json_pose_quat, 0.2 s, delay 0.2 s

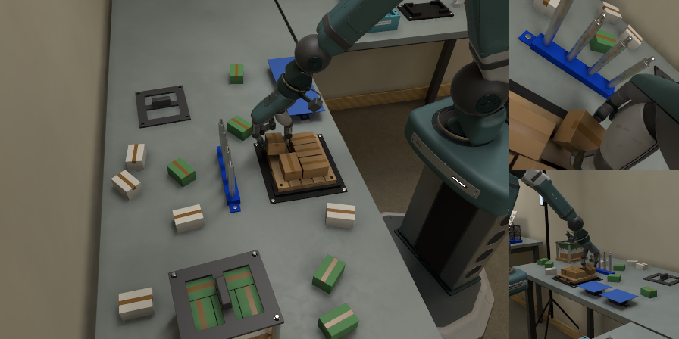R 449 -187 60, -17 8 -98, 88 -45 -19, 23, tips 15 20 124, 15 72 125, 6 45 63. Base. Camera 826 483 769, -30 -62 -72, -90 44 -1
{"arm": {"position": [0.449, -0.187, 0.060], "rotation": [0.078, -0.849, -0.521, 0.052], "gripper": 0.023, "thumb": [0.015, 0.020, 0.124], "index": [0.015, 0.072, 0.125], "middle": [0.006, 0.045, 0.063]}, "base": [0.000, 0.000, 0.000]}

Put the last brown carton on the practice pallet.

{"arm": {"position": [0.451, -0.181, 0.047], "rotation": [0.078, -0.844, -0.527, 0.053], "gripper": 0.007, "thumb": [0.014, 0.030, 0.123], "index": [0.017, 0.060, 0.123]}}
